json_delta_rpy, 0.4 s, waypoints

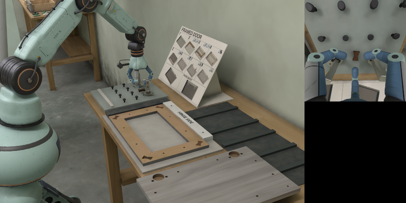R 503 230 33, 0 -1 -100, 54 84 0, 45, tips 0 -31 133, 26 15 133, -26 15 133. Base. Camera -71 -1340 699, 34 84 -41, 92 -40 -5

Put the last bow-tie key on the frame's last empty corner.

{"arm": {"position": {"x": 3.3, "y": 3.1, "z": -34.9}, "rotation": {"roll": 0.0, "pitch": 0.0, "yaw": 0.2}, "thumb": {"thumb_x": 0.0, "thumb_y": -0.2, "thumb_z": 0.0}, "index": {"index_x": -0.6, "index_y": -0.3, "index_z": -0.2}, "middle": {"middle_x": 0.5, "middle_y": 0.1, "middle_z": -0.1}}}
